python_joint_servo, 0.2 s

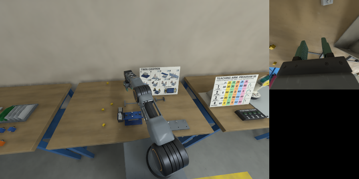R joints -8 73 38 0 70 -13, 689 94 82, -1 0 -100, 36 -93 0, 43. Torso joints 585. Base. Head -10 46. Camera 19 153 763, 68 -12 -72, -17 -98 0
arm.servo_j([-0.148, 1.277, 0.657, 0.003, 1.216, -0.226])
arm.gripper.move(0.043)
torso.move(0.585)
base.move(0.000, 0.000, 0.000)
head.move(-0.175, 0.803)

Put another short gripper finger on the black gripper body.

arm.servo_j([-0.149, 1.272, 0.665, 0.002, 1.210, -0.229])
head.move(-0.172, 0.804)
